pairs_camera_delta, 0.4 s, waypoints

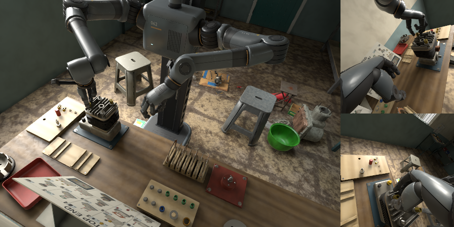R -356 -46 872, -4 82 58, -26 -57 78, 22, tips 16 28 123, 25 65 125, 6 66 125, -13 40 66. L -65 -10 817, -9 68 72, 86 -31 40, 47, tips 17 -15 124, 26 -78 125, 6 -78 125, -13 -40 66. Base. Camera 832, 9 -69 -72

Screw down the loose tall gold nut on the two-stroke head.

R: position x=+0 y=+1 z=+0 rotation rx=+0.0 ry=-0.3 rz=+0.3 grip=-7 thumb thumb_x=+0 thumb_y=+4 thumb_z=+0 index index_x=+0 index_y=-5 index_z=+0 middle middle_x=+0 middle_y=-4 middle_z=+0 ring ring_x=+0 ring_y=+0 ring_z=-1 | L: position x=+0 y=+1 z=+0 rotation rx=-0.1 ry=+0.2 rz=+0.4 grip=+1 thumb thumb_x=+0 thumb_y=+1 thumb_z=+0 index index_x=+0 index_y=-1 index_z=+0 middle middle_x=+0 middle_y=+0 middle_z=+0 ring ring_x=+0 ring_y=+0 ring_z=-1 | base forward=+0 left=+0 turn_left=+0.0
